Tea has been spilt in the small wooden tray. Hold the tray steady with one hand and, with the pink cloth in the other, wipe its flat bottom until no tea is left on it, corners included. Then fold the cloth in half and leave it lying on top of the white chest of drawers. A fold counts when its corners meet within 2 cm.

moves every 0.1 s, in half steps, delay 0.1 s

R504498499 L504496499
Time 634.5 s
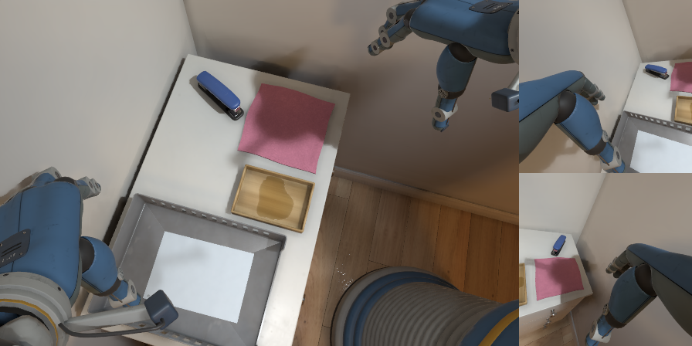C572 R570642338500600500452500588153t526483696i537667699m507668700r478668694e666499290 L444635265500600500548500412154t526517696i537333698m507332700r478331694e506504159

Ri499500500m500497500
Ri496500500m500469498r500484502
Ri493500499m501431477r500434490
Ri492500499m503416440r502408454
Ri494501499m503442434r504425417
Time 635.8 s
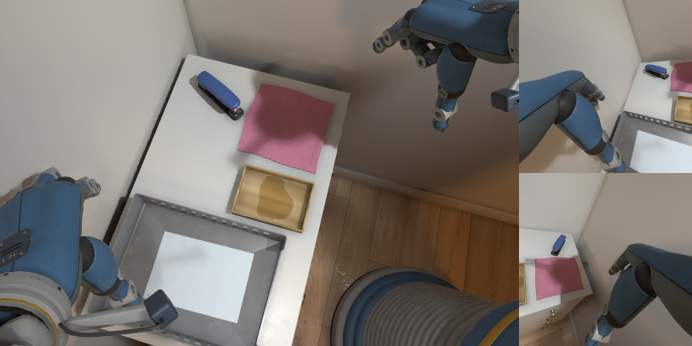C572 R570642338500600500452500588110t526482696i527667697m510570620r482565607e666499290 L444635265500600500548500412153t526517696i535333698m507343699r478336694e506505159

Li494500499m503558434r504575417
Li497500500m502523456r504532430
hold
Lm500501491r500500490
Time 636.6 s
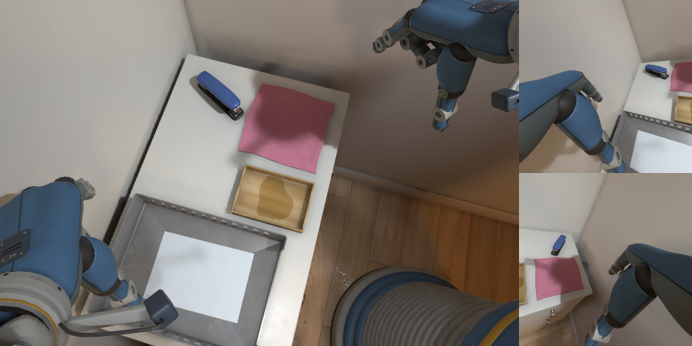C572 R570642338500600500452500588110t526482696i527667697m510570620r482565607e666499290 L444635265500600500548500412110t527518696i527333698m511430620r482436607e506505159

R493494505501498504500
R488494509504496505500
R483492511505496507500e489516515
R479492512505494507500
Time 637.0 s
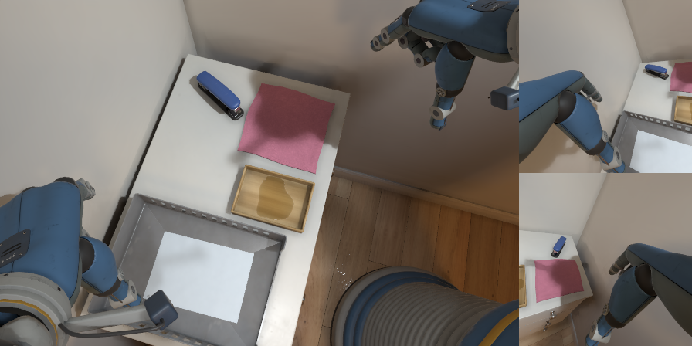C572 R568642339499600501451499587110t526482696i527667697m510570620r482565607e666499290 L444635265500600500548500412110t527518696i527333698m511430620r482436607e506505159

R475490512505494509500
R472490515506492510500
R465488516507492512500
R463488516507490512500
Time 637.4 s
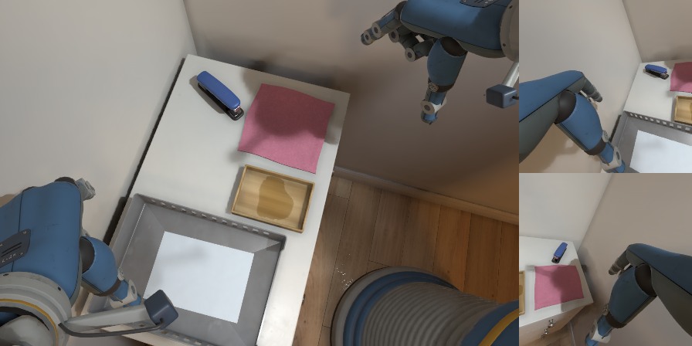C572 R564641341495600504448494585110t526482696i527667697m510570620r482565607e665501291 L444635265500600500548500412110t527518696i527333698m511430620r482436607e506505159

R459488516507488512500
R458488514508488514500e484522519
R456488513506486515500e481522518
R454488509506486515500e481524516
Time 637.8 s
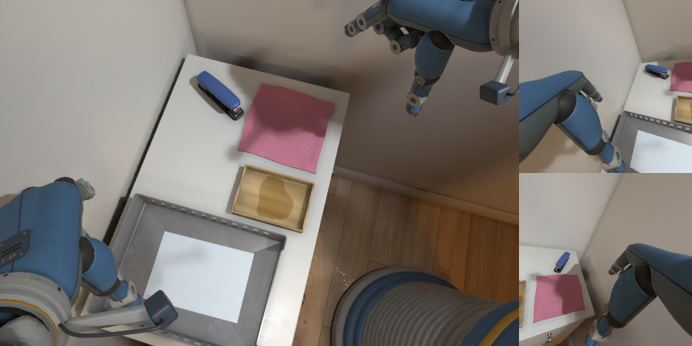C572 R555639345487599507443487581110t526482696i527667697m510570620r482565607e664503294 L444635265500600500548500412110t527518696i527333698m511430620r482436607e506504159

R452488508506484515500e481526518
R453490506506482515500e480528521
R454492503505480513500e481528522
R456494498504480511500e482528524
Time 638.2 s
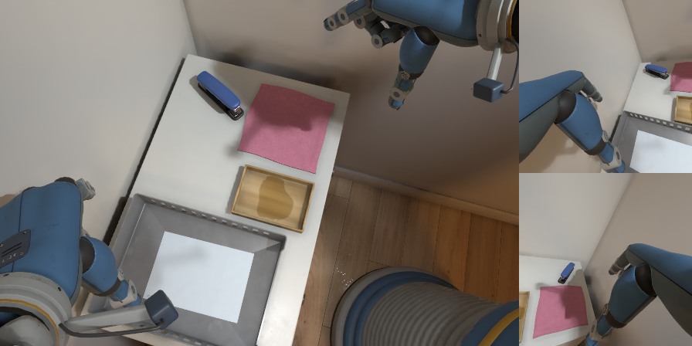C572 R548638346481598509437481576110t526482696i527667697m510570620r482565607e662505295 L444635265500600500548500412110t527518696i527333698m511430620r482436607e506505159

R459498494502480512500e482530524
R460500492502480510500e482532524
R464504490501478508500e482534524
R470510488500478506500e482534524
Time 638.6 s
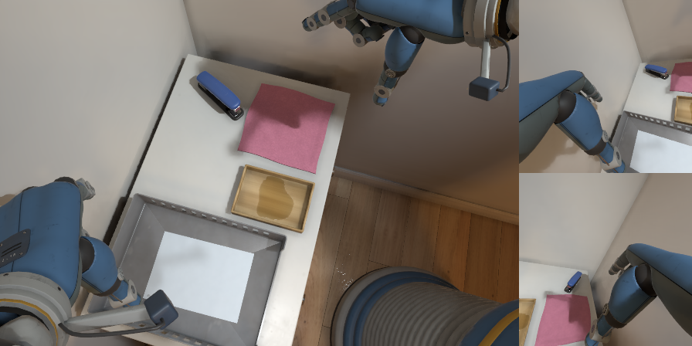C572 R539638346474596507429476566110t526482696i527667697m510570620r482565607e660509299 L444635265500600500548500412110t527518696i527333698m511430620r482436607e506504159

R474512489500478506500e482534524
R480518486501478504500e482534524
R484522487501478502500e480536525
R489524489499480498500e482536524
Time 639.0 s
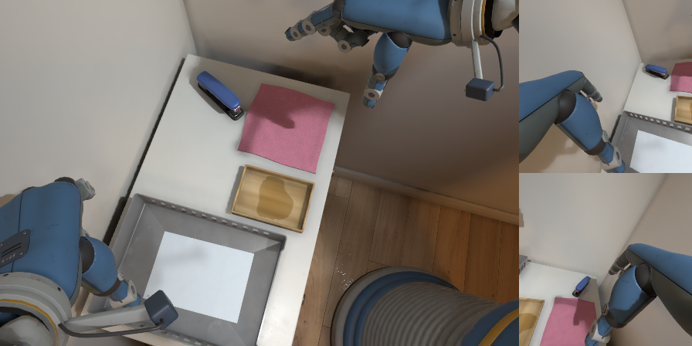C572 R534640344472596505422474558110t526482696i527667697m510570620r482565607e659511301 L444635265500600500548500412110t527518696i527333698m511430620r482436607e506504159

R494528490500480496500e481536522
R499532492500482494500e481538522
R504534494502482493500e481536522
R510536498501484491500e481536522
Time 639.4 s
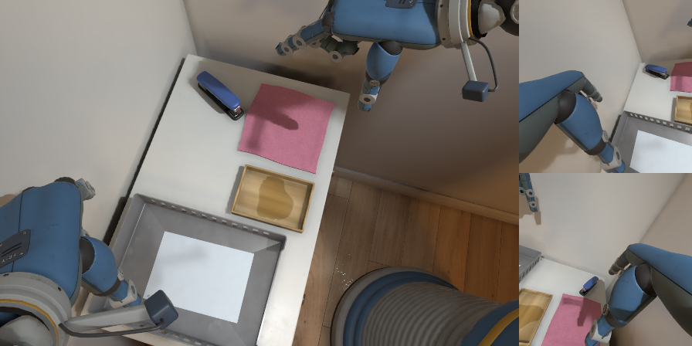C572 R532645342474597502415476548110t526482696i527667697m510570620r482565607e657515304 L444635265500600500548500412110t527518696i527333698m511430620r482436607e506504159

R513536501503486490500e482536520
R517538506505486490500e482536520
R518540508504488488500
R520538514506490487500
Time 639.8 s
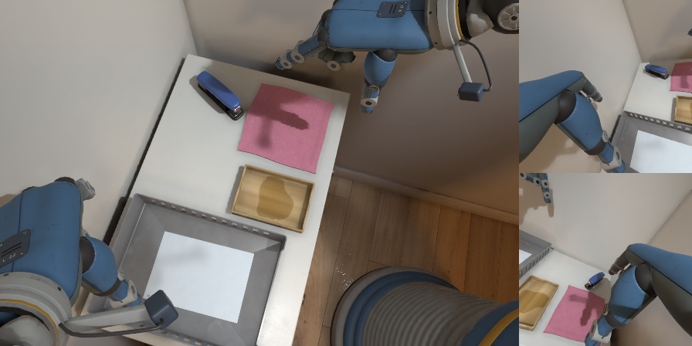C572 R534653343481598501409482538110t526482696i527667697m510570620r482565607e655520307 L444635265500600500548500412110t527518696i527333698m511430620r482436607e506504159

R521536515506492487500
R522536519508492486500
R522532519508494488500
R523530521508494488500
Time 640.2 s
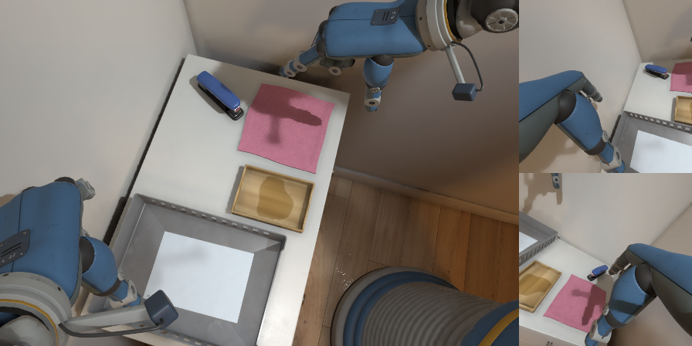C572 R538659346489599503406488533110t526482696i527667697m510570620r482565607e654524309 L444635265500600500548500412110t527518696i527333698m511430620r482436607e506504159

R522528524509496490500e487532516
R522526524509496490500e490534519
R521524526509496490500e490534519
R522524530509498490500e490532519
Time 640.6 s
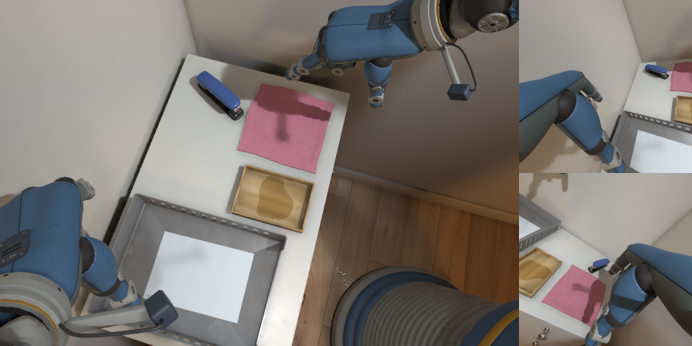C572 R541664349494600506405492530110t526482696i527667697m510570620r482565607e652526309 L444635265500600500548500412110t527518696i527333698m511430620r482436607e506504159

R521522531509498490500e490532519
R518516523508498493500e491530516
R516512519508498493500e492526512
R512510515507500495500e494524511
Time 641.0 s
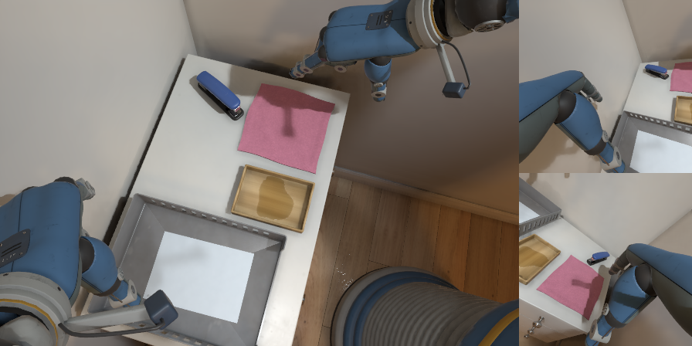C572 R543668354499600510404496529110t526482696i527667697m510570620r482565607e652528311 L444635265500600500548500412110t527518696i527333698m511430620r482436607e506504159

R510506513506500498500e494524513
R508504510506500498500
R507502506
R505500502
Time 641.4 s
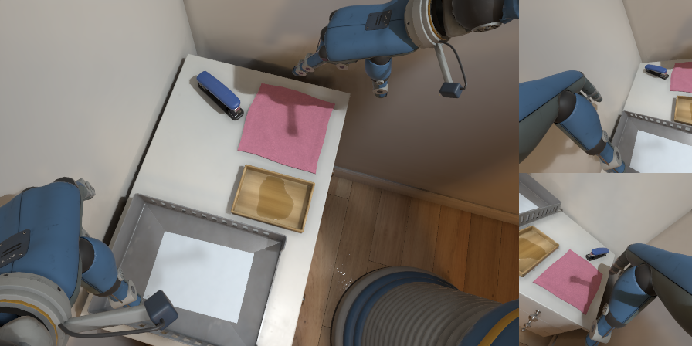C572 R545670357502599513404498528110t526482696i527667697m510570620r482565607e650529310 L444635265500600500548500412110t527518696i527333698m511430620r482436607e506504159

hold
hold
hold
hold
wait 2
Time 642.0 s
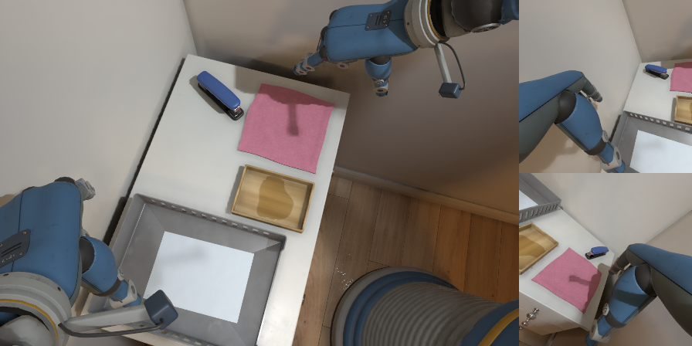C572 R545670357502599514404498528110t527482696i527667697m510570620r482565607e650529310 L444635265500600500548500412110t527518696i527333698m511430620r482436607e506504159

R505496496
R507496495
hold
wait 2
R503504497t500503501i500497501 L542512509504490500500t500497501i500503501
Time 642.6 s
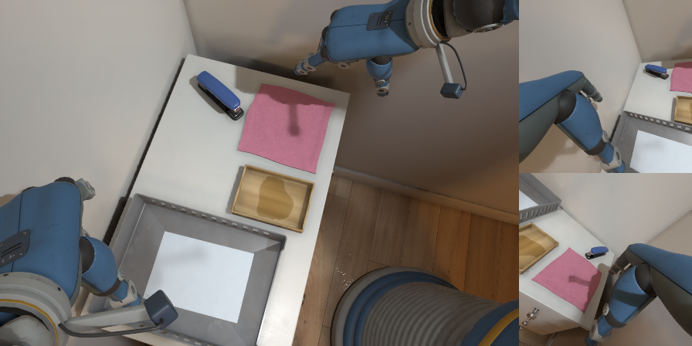C572 R546670357502599514404498528110t527482696i527667697m510570620r482565607e650528309 L444635265500600500548500412110t527518696i527333698m511430620r482436607e506504159

R503512497t500511502i500489503 L582528517509478501500t500489502i500511502
R506520498t500512501i500489502 L618542523513470501500t500488502
R507522502500500500500t500511500i500488501 L630542525514466503500t500489500i500511500
R507522502t500510500i500489500 L629544523512466504500t500490500i500512500
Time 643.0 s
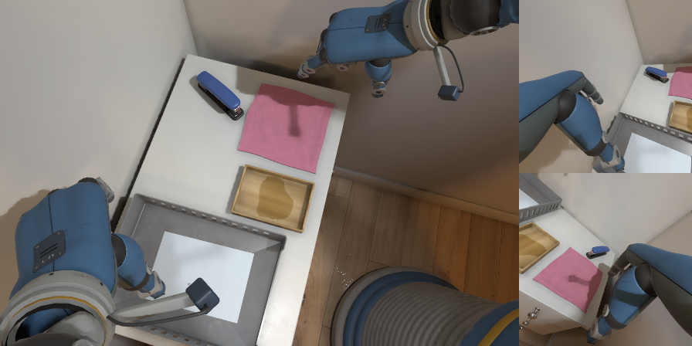C572 R546672357502599514404498528092t527494698i527655700m510570620r482565607e649530309 L456640268500600506558505419093t527506699i527345700m511430620r482436607e519494176

R502522499t500512500i500489500 L626548522511466502500t500490500i500512500
R501524497t500513500i500489500 L625550522511468500500t500489500i500513500
R501524497t500512500i500489500 L625550524512468498500t500490500i500512500
R504522499t500511500i500489500 L625550524512468498500t500490500i500512500
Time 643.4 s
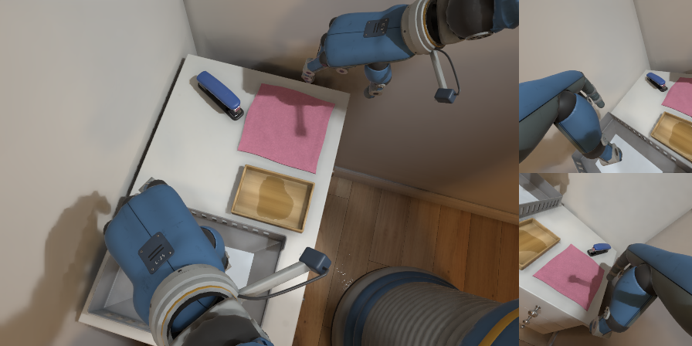C572 R546676357502599513404499528070t527509698i527640700m510570620r482565607e646532309 L476647272496599514573513433071t527492698i527362700m511430620r482436607e539490203

R504520500t500510500i500489500 L628550525512468498500t500490500i500512500
R504520500t500510500i500489500 L629550527512468498500t500491500i500512500
R504522500t500510500i500488500 L629550529512470498500t500491500i500512500
R504522500t500509500i500488500 L629550527513470499500t500491500i500512500e605556616
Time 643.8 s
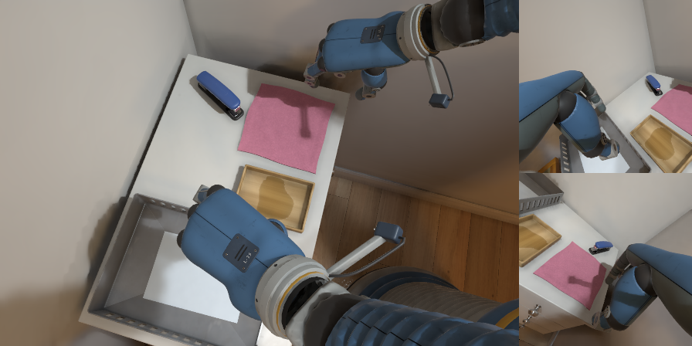C572 R546680358502599513404499528049t527522698i527626700m510570620r482565607e643534308 L496655276492597521585518450051t527480698i527378700m511430620r482436607e559496227

R504522500t500509500i500488500 L629552527513470499500t500490500i501511500e570556593
R504522499t500509500i501487500 L623558525512470498500t500490500i501512500e522558573
R502520499t500510500i501487500 L615568524511474496500t500489499i501511500e470564565
R502522499t500511500i500493500 L593580519509480496500t500487500i500505500e439582569
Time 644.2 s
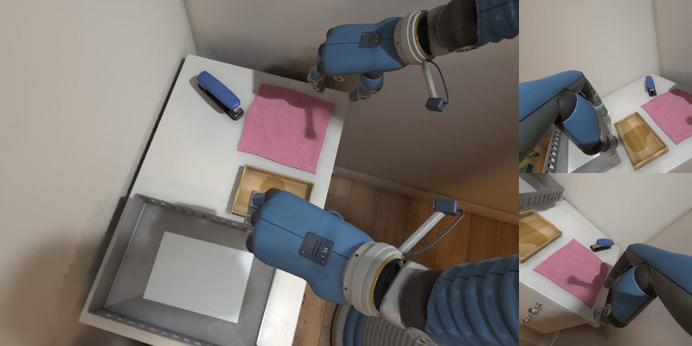C572 R547684358502599513404499528032t527533698i528612700m510570619r482565607e641536308 L513663280486596526591522466034t527470698i528391700m511430620r482436607e571503238

R503522501t500501500 L571592517507486495500t500487500i500504500e414600572
R504524499t500504499i500494499m500500498r500500498 L543604511t500501500i500501500e398614570
R504522499t500503500i500498500m501500500r499500500 L523604508502498495500t500499499i501506499m500500498r500500498e409614563
R504514499t500504500i500499500m500500501r500500501 L510576503t500497500i500501500m499500500r500499500e435584542
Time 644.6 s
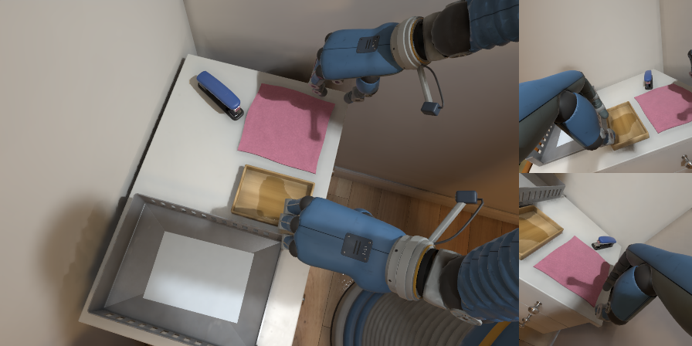C572 R547689359502599514404498528019t527541698i528602700m510570618r482565605e638539306 L526679282483594528594524477019t527459698i528398700m511430620r482436607e560522254

Rt500504500r500500501 L503540503t500495500r500500501e463546521
Rt500501500i500499500 Lt499496500m500500501r500500501
Rt500503499i501495499m500500498r500500498 L504498500t500499500i500501500
Rt500501500i500499500m500501500r501500500 Lt500496499i500505499m500500497r500500497
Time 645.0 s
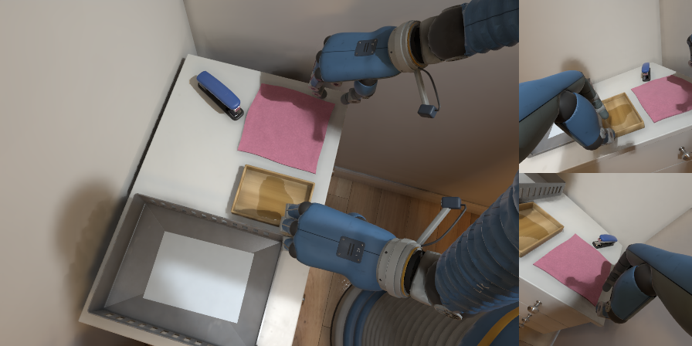C572 R547690359502599514404498528015t527545698i528602700m510570620r481565606e637540306 L526687283484594529595523477014t526454698i529399700m511430620r482435607e556528257

Rt499502500i499502500m500500501r500500501 Lt500499500i500501500m499500500r500500499
Ri499503500m500500501r500500501 Lt500499500i500498500m500500501r500500501
hold
L504494500
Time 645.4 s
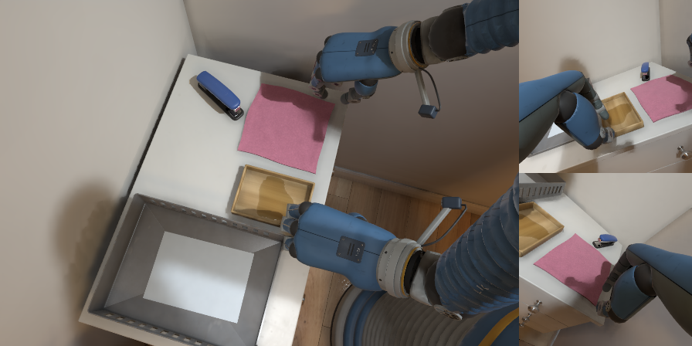C572 R547690359502599514404498528013t526547698i528602700m511570620r482565607e637540306 L527687283485595529595522477012t527453698i529400700m510430619r482435606e556528257

hold
hold
hold
hold
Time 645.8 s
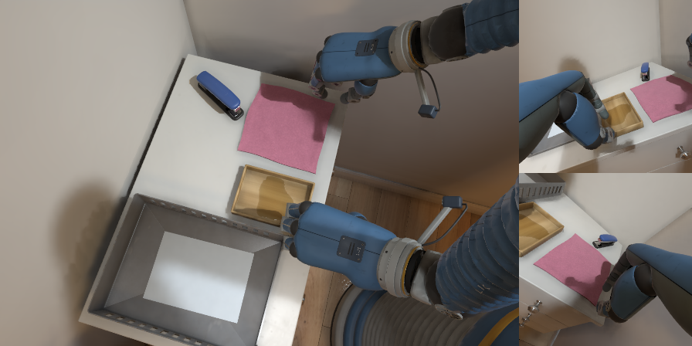C572 R547690359502599514404498528013t526547698i528603700m511570620r482565607e637540306 L527686283485595529595522477012t527453698i529399700m511430620r482435607e556527256

R498514490 L501516497
R492530484 L501536497
R490542480 L502548495
R492542486 L501546497
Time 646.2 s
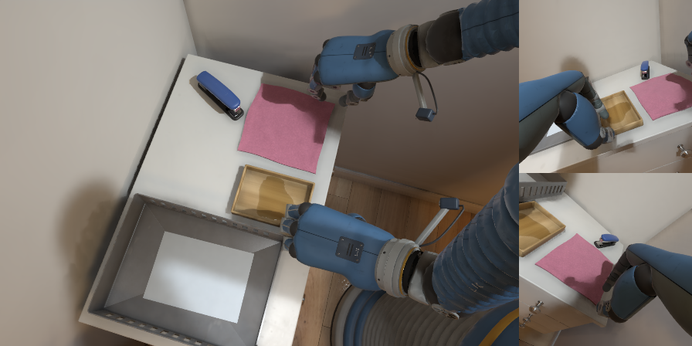C572 R546693358502599514404499528013t526547698i528603700m511570620r482565607e635541306 L527690283485595529595522477012t527453698i529399700m511430620r482435607e555530258

R496532491 L503538497
R500524494 L504530499
L504518499
R505506496
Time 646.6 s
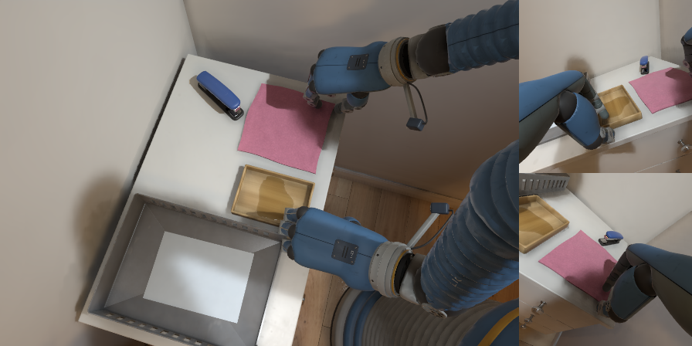C572 R545699357503599513404499528013t526547698i528603700m511570620r482565607e630546303 L527697283485595529595522477012t527453698i529399700m511430620r482435607e554538262

R518502491 L502500499
R533504485
R548506479502498510500e478498472
R556510478506496521500t501499501e475504469
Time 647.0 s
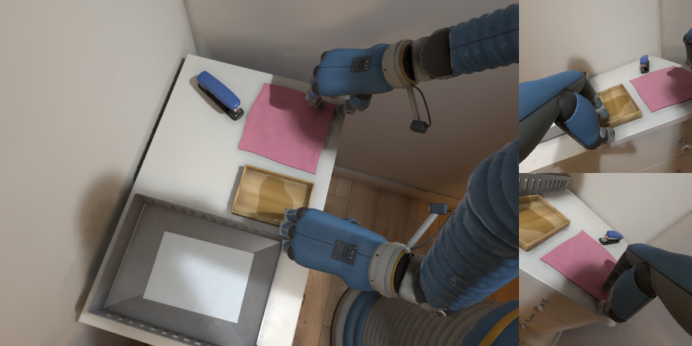C572 R548699356500599514404497528012t526549697i528603700m511570620r482565607e628545299 L527697282485595529595522477012t527453698i529399700m511430620r482435607e554539263

R562512478510494531500e482516486
R564518482511494534500t502495502e501528519
R563518486510494537500e524538555
R558514488511496539500t500499499e545544583
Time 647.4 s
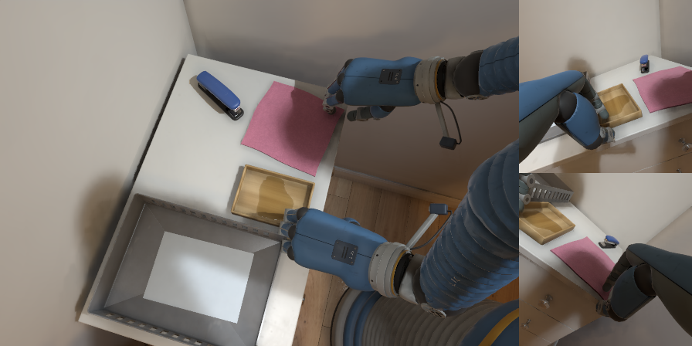C572 R556701353481596520406476523014t527547699i528603700m511570620r482565607e626546297 L527697282485595528595522477012t527453698i529399700m511430620r482435607e554539263

R545514489509496539500t499500499e561556603
R529516491509494539500e571572612
R516516498509494539500e578586613 Lr500500499
R511514500508494538500e570592597
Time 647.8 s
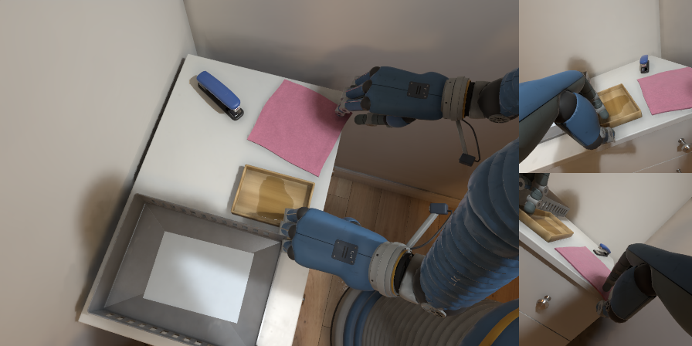C572 R560703352459588526413454518014t526547698i528603700m511570620r482565607e635555313 L527697282485595529595522477012t527453698i529399700m511430620r482435607e554539263

R509510501507496529500
R506506500503496518500
Lr499501500
L501498497
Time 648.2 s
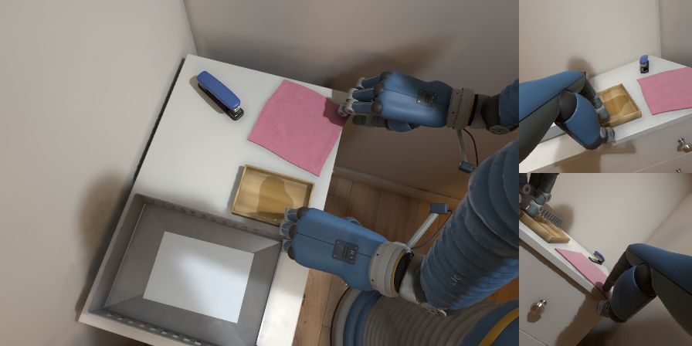C572 R560704352447580528420442515014t526547698i528603700m511570620r482565607e642564321 L527697283485595529595522477012t527453698i529399700m511430620r481436606e554539262

hold
R501498497500500500500 Lr500500501
hold
Lr501499501
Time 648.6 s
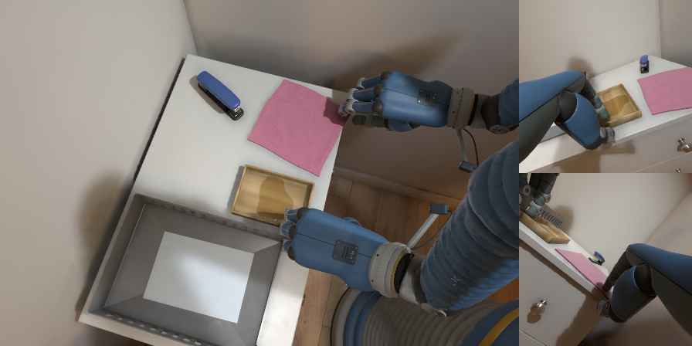C572 R560704352447580528420442515014t526547698i528603700m511570620r482565607e642565321 L527697282485595529595522477012t527453698i529399700m511430620r481436607e554540263

hold
R505498496501500502500i500499501
R510500494502500506500
R517502493502498510500
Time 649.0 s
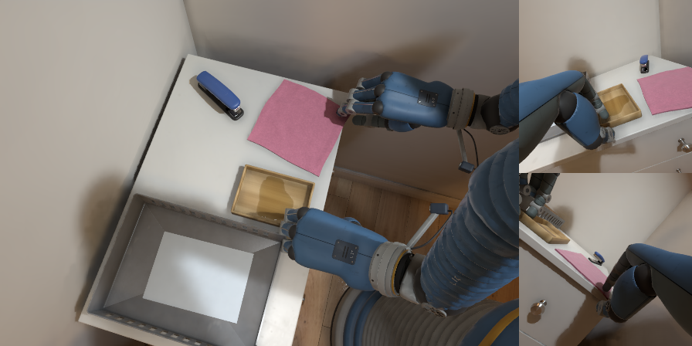C572 R561704352446580528420441515014t526547698i528604701m511570620r482565607e642565321 L527697282485595529595522477012t527453698i529399700m511430620r482435607e554539263

R519504493502498512500
R516502496502498512500i500498499 Lr500500499
R510498498503498514500
R499496503503498514500i500498499
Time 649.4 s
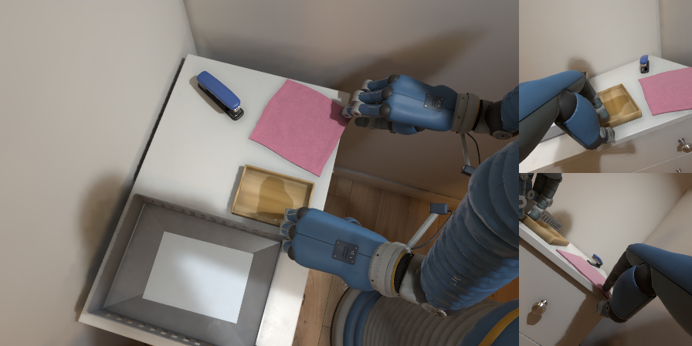C572 R563704351441575529424436513014t526547698i528603700m511570620r482565607e644570324 L527697282485595529595522477012t527453698i529399700m511430620r482435606e554539263

R488496507502498512500
R482496509
R486496508501500504500
Ri500501500
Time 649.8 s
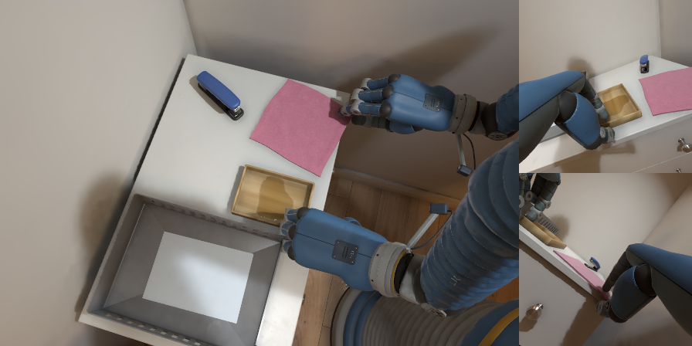C572 R560704353437572529428432511013t526547698i528602700m511570620r482565607e645574325 L527697282485595529595522477012t527453698i529399700m511430620r482435606e554539262

hold
hold
Lr500500501
hold
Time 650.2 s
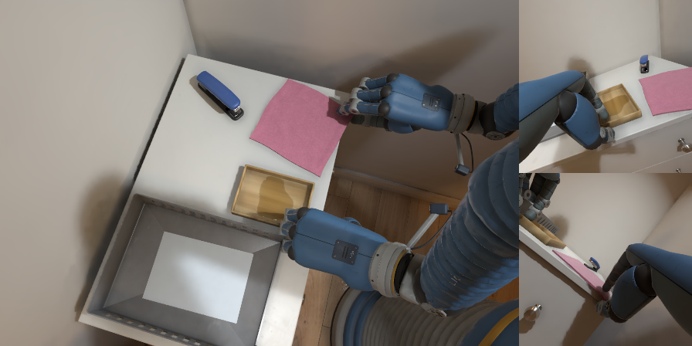C572 R560704353437572529428432511013t526547698i528602700m511570620r482565607e645574325 L527697282485595529595522477012t527453698i529399700m511430620r482435606e554539263

hold
R500498500
hold
Lr499500500
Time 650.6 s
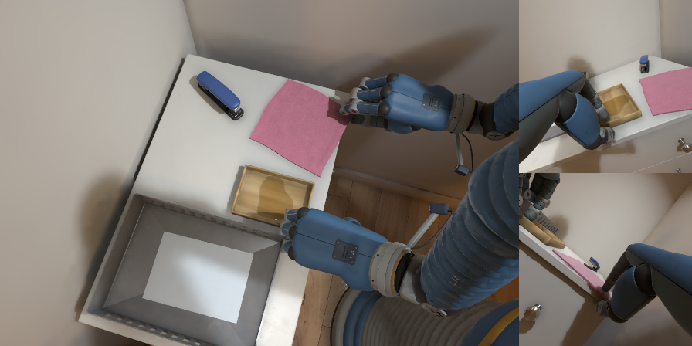C572 R560704353437572529428432511013t526547698i528603700m511570620r482565607e645574325 L527697282485595529595522477012t527453698i529399700m511430620r482436607e554540263

hold
R501496497
hold
Rt500503500i500496500
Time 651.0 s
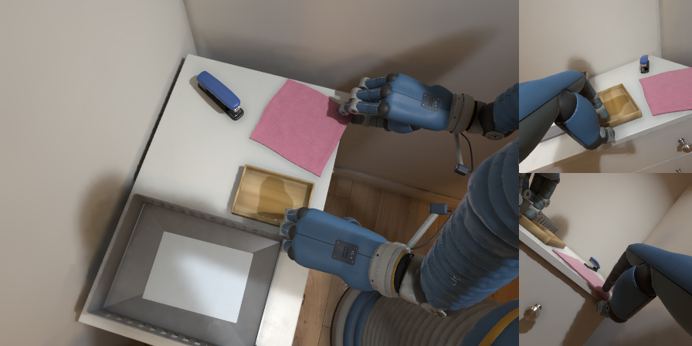C572 R560704353437572529428432511013t526547698i528603700m511570620r482565607e645574325 L527697282485595529595522477012t527453698i529399700m511430620r481436607e554540263

R500494496t500504500i500495500 Lr501499500
R500490494t500504500i500495500
R500488494t500504500i501495500
R500488496t500503500i501495500
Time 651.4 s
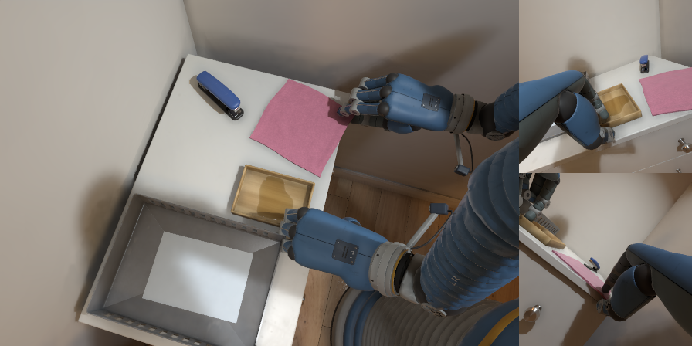C572 R560703352437572529428432511007t527551698i529598700m511570620r482565607e645574325 L527697283485595529595522477012t527453698i529399700m511430620r482435607e554540263

R501488497t500503500i501495500
Rt500503500i501495500
R502492499t499504500i500495500 Lr500501500
Ri500494500
